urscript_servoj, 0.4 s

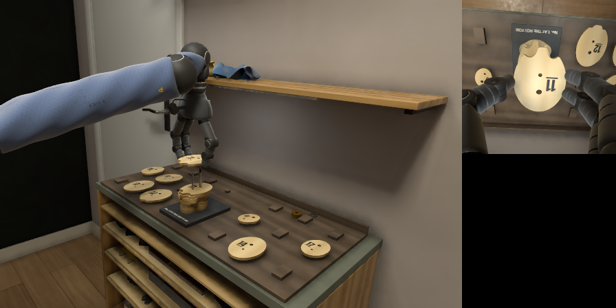R joints 35 1 25 78 -35 -113 -65, 889 -424 175, 2 0 -100, 25 97 1, 70, tips 0 -46 176, 15 46 178, -15 46 178. Torso joints 946. Base. Camera 178 -945 441, 83 48 -28, 50 -86 4
servoj([0.6170, 0.0189, 0.4427, 1.3569, -0.6068, -1.9746, -1.1328])
rq_move(138)
set_thumb([0.000, -0.046, 0.176])
set_index([0.015, 0.046, 0.178])
set_middle([-0.015, 0.046, 0.178])
set_torso([0.946])
set_base([0.000, 0.000, 0.0000])

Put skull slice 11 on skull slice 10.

servoj([0.6111, 0.0319, 0.4442, 1.3469, -0.6101, -1.9613, -1.1360])
rq_move(163)
set_thumb([0.000, -0.032, 0.174])
set_index([0.015, 0.034, 0.177])
set_middle([-0.015, 0.035, 0.177])
set_base([0.000, 0.000, -0.0003])
